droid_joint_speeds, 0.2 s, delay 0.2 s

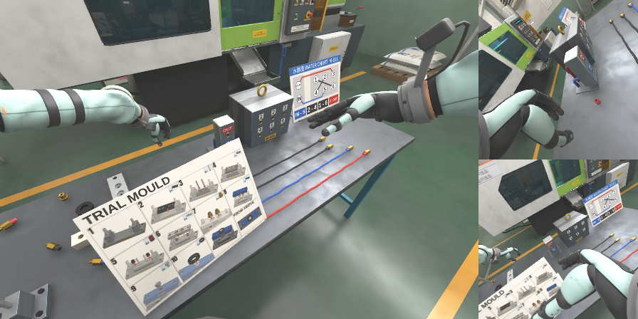R joints 67 74 -31 123 -102 71 -100, 429 -103 417, -18 86 -48, 92 -3 -40, 81, tips 13 -10 103, 18 89 104, 3 89 105. L joints 97 72 -104 85 100 -41 39, 612 319 212, 0 0 -100, -99 17 0, 28, tips 12 -19 104, 18 -60 105, 3 -60 105. Torso joints 280. Base. Camera 127 7 612, 72 8 -69, 10 -99 -1

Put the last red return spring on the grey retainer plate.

[0.01, 0.00, -0.01, 0.00, -0.01, 0.00, 0.01, 0.00, 0.000, 0.000, 0.000, 0.000, 0.000, 0.000, 0.000, 0.000, 0.000, 0.00, 0.00, 0.00, 0.00, 0.00, 0.00, -0.01, 0.65, 0.000, 0.000, 0.000, 0.000, 0.000, 0.000, 0.000, 0.000, 0.000, 0.000, 0.114, -0.114, -0.03]
